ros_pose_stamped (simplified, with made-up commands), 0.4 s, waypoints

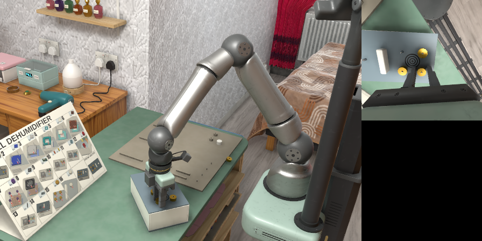R 371 322 95, 0 0 -100, -84 54 0, 29. Base. Camera -121 1188 921, 39 -79 -47, -88 -47 5
pose: {position: {x: 0.3707, y: 0.3223, z: 0.0955}, orientation: {x: 0.481, y: -0.877, z: 0.001, w: 0.001}}
gripper: {position: 0.0287}
base: {forward: 0.0000, left: 0.0000, turn_left: 0.000}

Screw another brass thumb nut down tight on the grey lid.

pose: {position: {x: 0.3711, y: 0.3226, z: 0.0959}, orientation: {x: 0.494, y: -0.870, z: 0.001, w: 0.001}}
base: {forward: 0.0000, left: -0.0005, turn_left: 0.000}
